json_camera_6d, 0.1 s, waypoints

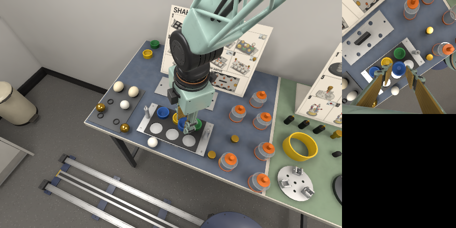R 51 29 668, 0 50 86, 38 80 -47, 50. Base. Camera 680, 0 -52 -86
{"arm": {"position": [0.051, 0.029, 0.668], "rotation": [0.925, -0.327, 0.194, 0.381, 0.799, -0.466], "gripper": 0.050}, "base": [0.000, 0.000, 0.000]}

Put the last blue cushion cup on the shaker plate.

{"arm": {"position": [0.060, 0.049, 0.663], "rotation": [0.925, -0.327, 0.193, 0.380, 0.792, -0.477], "gripper": 0.046}, "base": [0.000, 0.000, 0.000]}
